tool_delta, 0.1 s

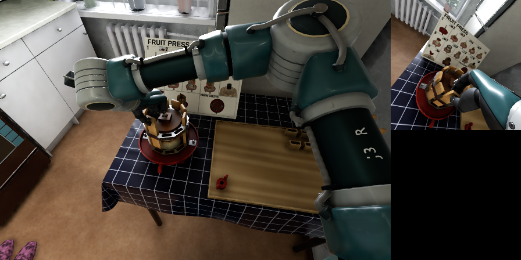R -129 381 366, 3 100 2, 41 -3 91, 5, tips 15 37 124, 23 58 125, 6 57 125, -10 43 56, -22 42 51. Base. Camera 597, 0 76 65, 100 0 0

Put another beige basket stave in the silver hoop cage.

R500499525500500500495t501518493i498490496m500491496r500499501l500500500
